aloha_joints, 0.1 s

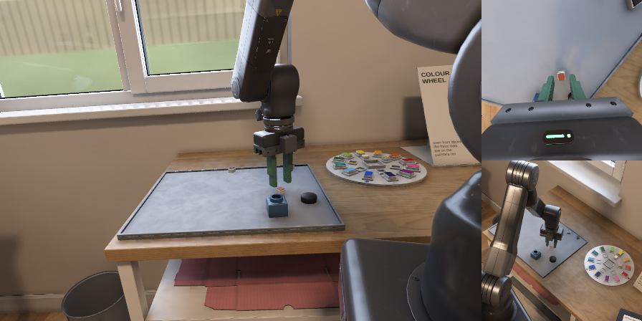R joints -38 53 92 0 35 -4, 478 245 44, 0 0 -100, 68 -73 0, 30. Torso joints 473. Base. Camera -145 159 312, 91 27 -32, 26 -96 -7
[-0.668, 0.923, 1.610, -0.008, 0.606, -0.076, 0.27, 0.473, 0.000, 0.000, 0.000]

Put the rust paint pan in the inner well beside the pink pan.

[-0.668, 0.928, 1.609, -0.008, 0.601, -0.075, 0.27, 0.473, 0.000, 0.000, 0.000]
